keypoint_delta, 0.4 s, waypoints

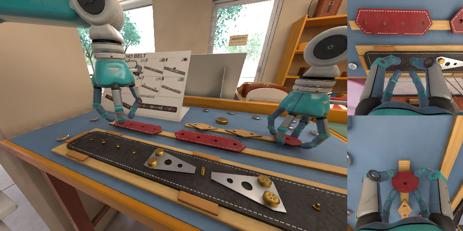R 318 179 272, 0 100 0, -92 0 -40, 54, tips 0 -33 123, 34 0 123, 0 34 123, -34 0 123. L -133 113 271, 0 100 0, 92 0 40, 30, tips 0 22 123, 22 0 123, 0 -22 123, -22 0 124. Base. Camera 1060, 0 38 92, 100 0 0

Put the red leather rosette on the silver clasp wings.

R488462497489500494516501506t500504499i495500499m500494499r506500498 L500500500504500502496500498t500500500i500500500m500501500r500500500 B500500500
